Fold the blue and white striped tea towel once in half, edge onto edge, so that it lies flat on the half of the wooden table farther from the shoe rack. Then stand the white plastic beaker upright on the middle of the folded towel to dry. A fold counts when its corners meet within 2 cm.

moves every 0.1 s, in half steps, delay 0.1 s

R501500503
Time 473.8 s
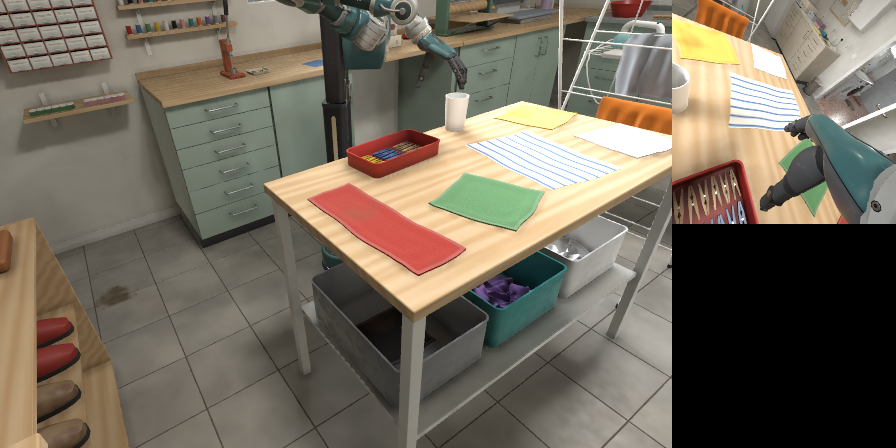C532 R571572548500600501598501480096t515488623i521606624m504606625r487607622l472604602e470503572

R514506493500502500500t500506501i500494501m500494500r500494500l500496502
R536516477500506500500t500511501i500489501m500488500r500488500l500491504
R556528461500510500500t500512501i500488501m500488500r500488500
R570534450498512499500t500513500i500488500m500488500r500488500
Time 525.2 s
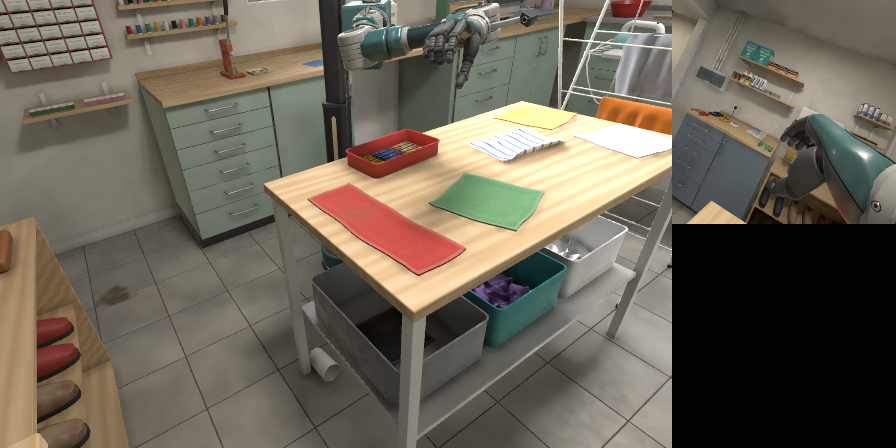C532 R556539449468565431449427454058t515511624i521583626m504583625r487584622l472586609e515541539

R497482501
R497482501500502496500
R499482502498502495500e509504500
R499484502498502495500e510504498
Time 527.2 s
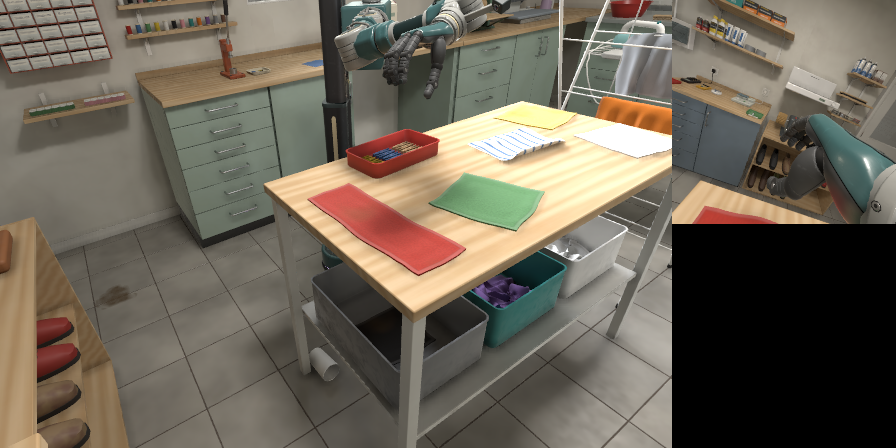C532 R534547445474583451422452460058t515511624i521583626m504583625r487584622l472586609e512541540

R427548503513516490500
R419550506515516491500
R415550511515518491500
R409550513515518491500
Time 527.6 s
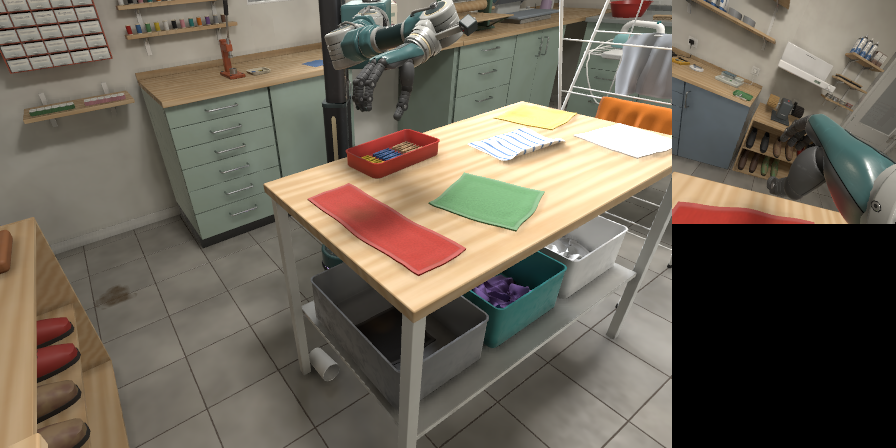C532 R517558446474589463415461466058t515511624i521583626m504583625r487584622l472586609e504540541

R405552518515518491500
R403550523515520491500
R401548527512520492500
R400546530512520492500
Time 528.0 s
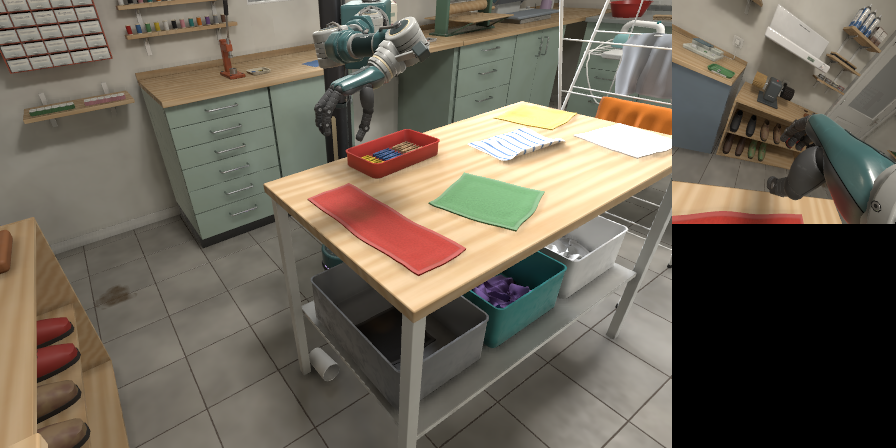C532 R497570450475594476408469474058t515511624i521583626m504583625r487584622l472586609e495540544

R396542533514520493500
R396538538512520492500e469470515
R398536543512520492500
R397528547510522491500
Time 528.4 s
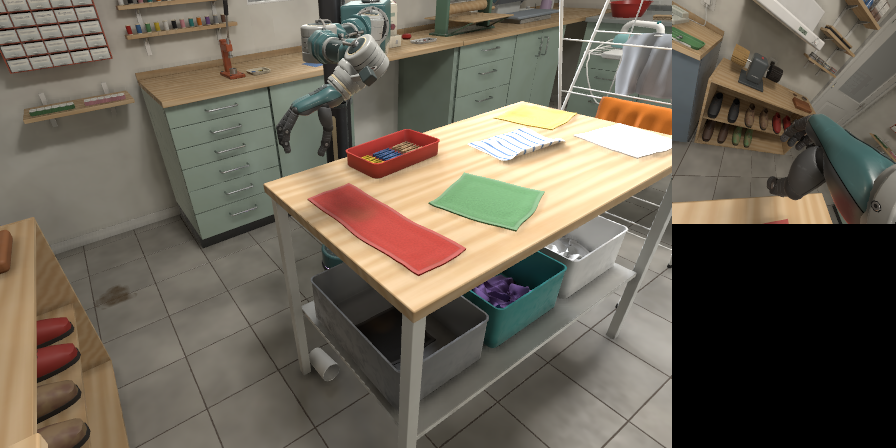C532 R475579457477597488404476486058t515511624i521583626m504583625r487584622l472586609e486536548

R401526546510520491500
R405522548509520493500
R410518552507520494500
R413512554507520494500
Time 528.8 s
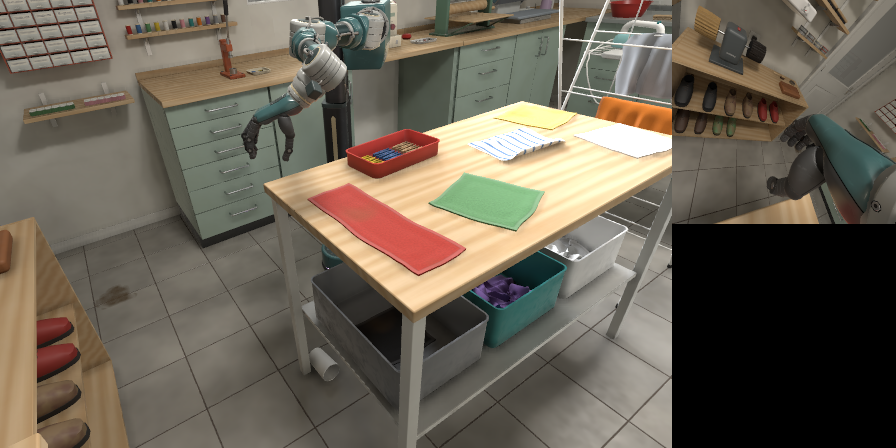C532 R455584467482598497402482499058t515511624i521583626m504583625r487584622l472586609e478536553

R418508554507518494500
R423506552505516493500
R427502551505516493500
R432500551504516495500
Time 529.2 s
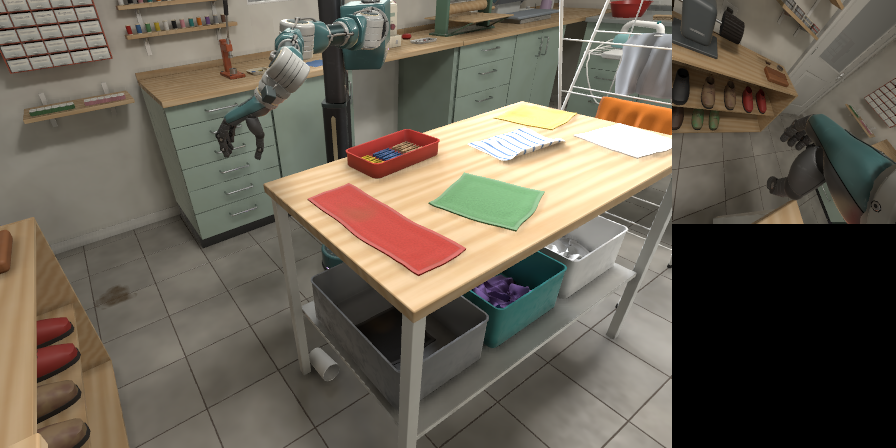C532 R439586476486599503401486510058t515511624i521583626m504583625r487584622l472586609e473536557

R440496548502514496500
R445494546500514496500
R450492544502512494500
R456492542502510496500
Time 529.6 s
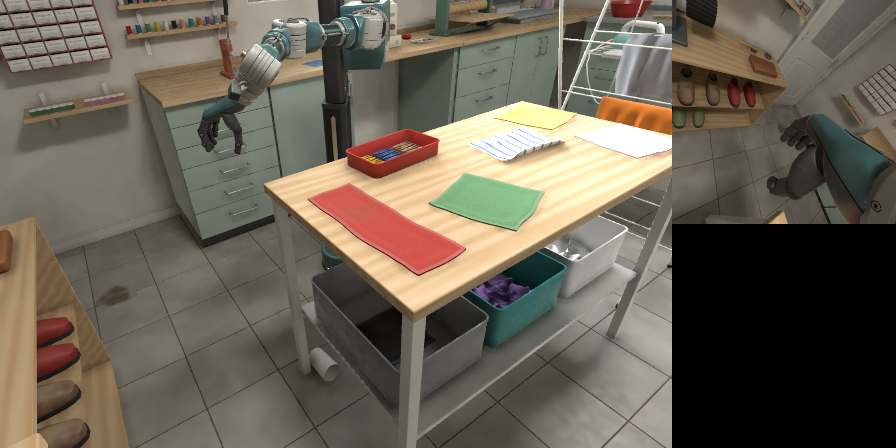C532 R425585487491599506403490521058t515511624i521583626m504583625r487584622l472586609e466536563

R460492537499510497500
R465492535499510497500
R471490531500508496500
R475490526501506498500
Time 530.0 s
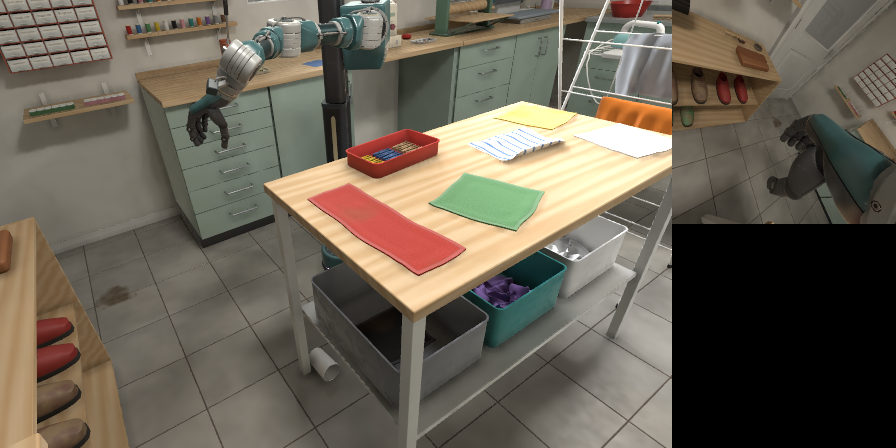C532 R417584493494600506404492527058t515511624i521583626m504583625r487584622l472586609e463536566

R479492524501506498500
R484492521
R488494517498504499500
R494494513
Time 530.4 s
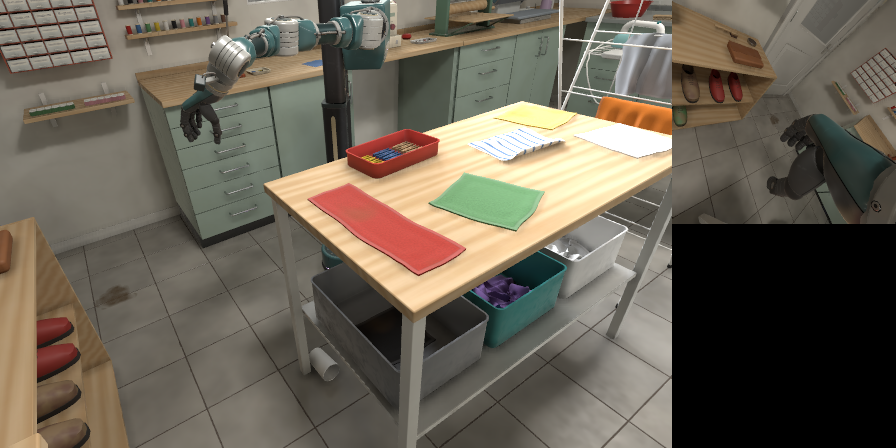C532 R413582497495600507405494530058t515511624i521583626m504583625r487584622l472586609e461535568

R499496508500502500500
hold
R503498503
hold
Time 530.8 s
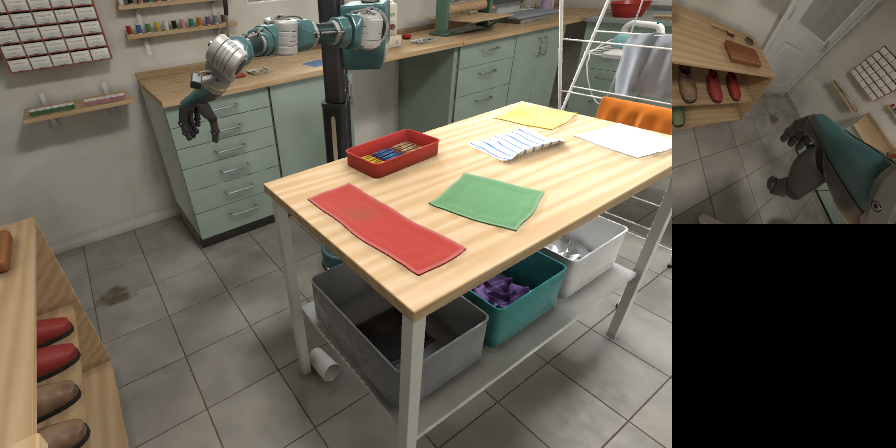C532 R411582498496600506405494531058t515511624i521583626m504583625r487584622l472586609e461535569

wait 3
R504498502
R506494501
R507492499
R506492501
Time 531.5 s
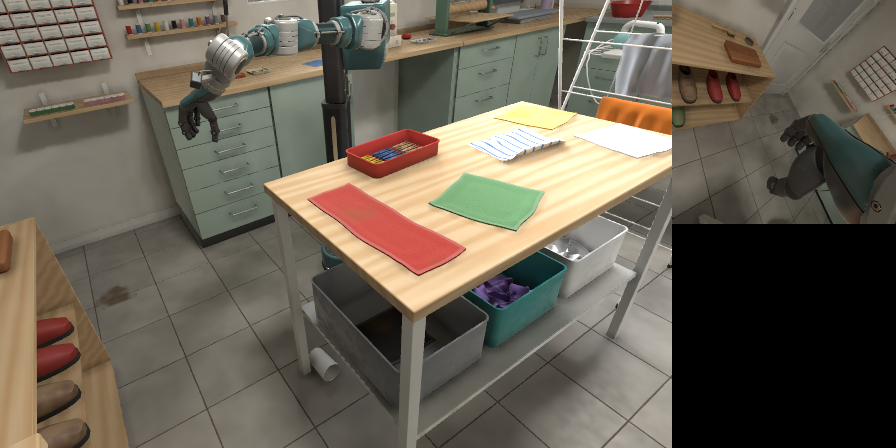C532 R412581498496600506405494531058t515511624i521583626m504583625r487584622l472586609e461535568

hold
R503498503
hold
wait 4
R505494504
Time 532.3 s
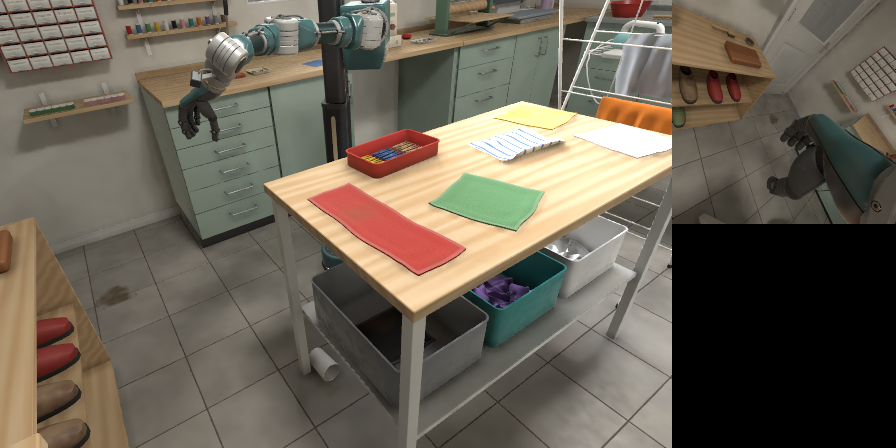C532 R412581497496600506405494531058t515511624i521583626m504583625r487584622l472586609e461534568

R505484504e507492490
R503474503e509478489
R503464503e509470489
R504454502e509464489
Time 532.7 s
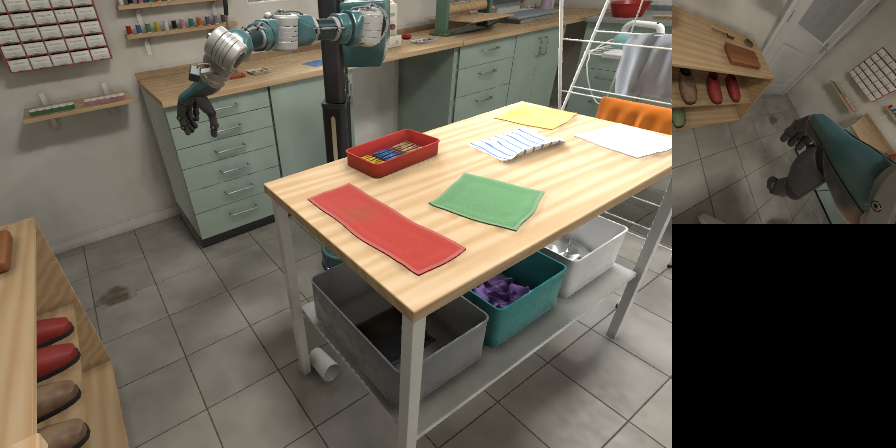C532 R412576497496600507405494531058t515511624i521583626m504583625r487584622l472586609e461530568

R506446502e509458489
R505450504e509456489
R503462503e508466491
R503460503e508466491
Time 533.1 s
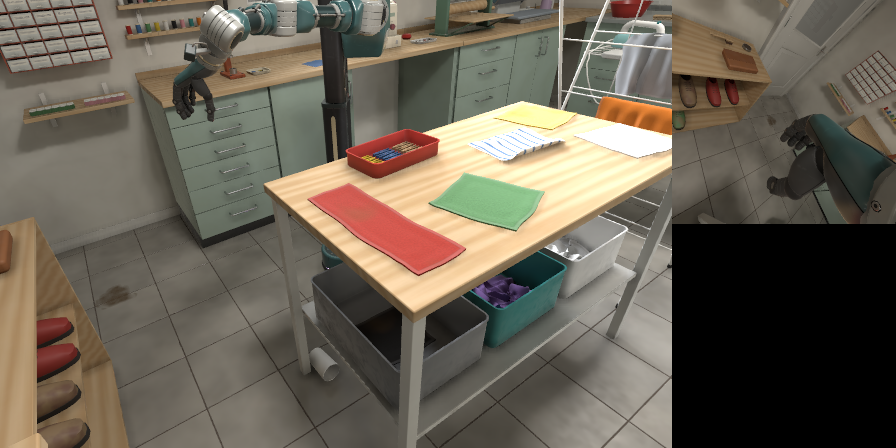C532 R412566497496600506405494531058t515511624i521583626m504583625r487584622l472586609e462521568

R505456504e507462490
R505456504e508462491
R505460504e507466490
R503458503e509464489
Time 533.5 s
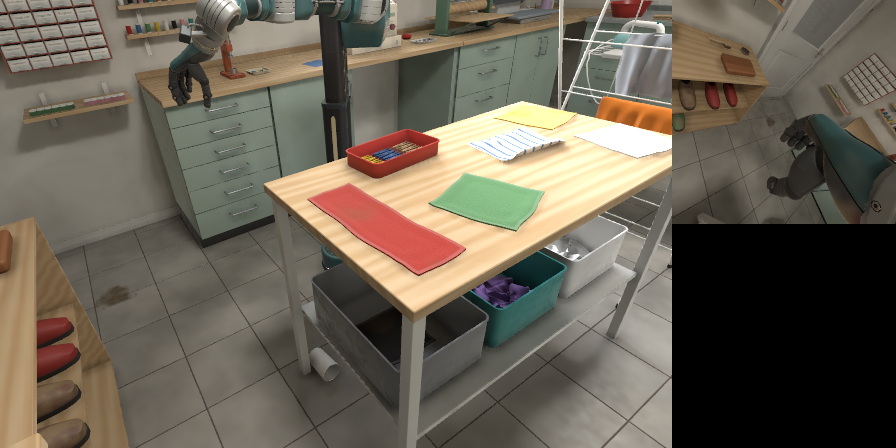C532 R412558497496600506405494531058t515511624i521583626m504583625r487584622l472586609e461512568

R503456503e509462489
R505458504e508462486
R506458502e509462489
R505454504e507462488
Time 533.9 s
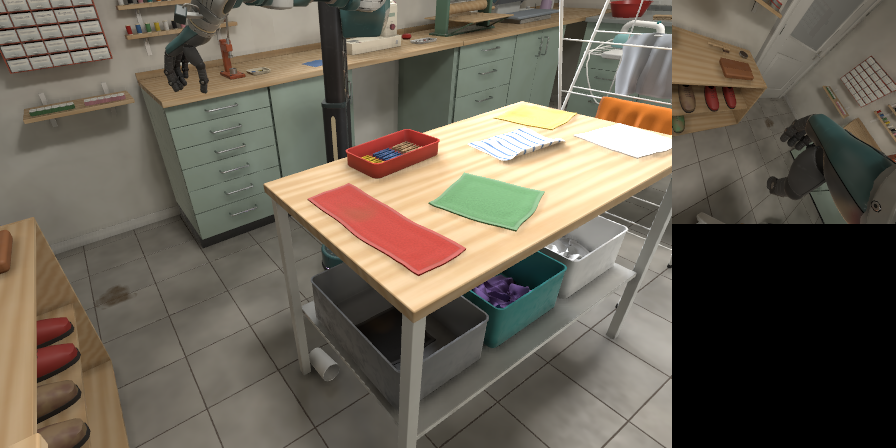C532 R412549497496600507405494531058t515511624i521583626m504583625r487584622l472586609e461503568

R505452504e509458489
R505458504e509464489
R503462503e509468489
R503458503e509464489
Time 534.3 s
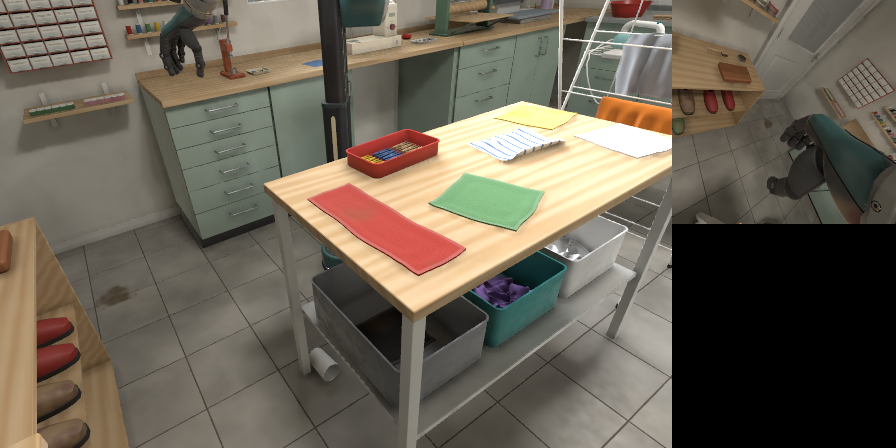C532 R412540497496600506405494531058t515511624i521583626m504583625r487584622l472586609e461494568

R505458504e509462489
R505460504e509468489
R505468504e507470490
R505478504e507476488
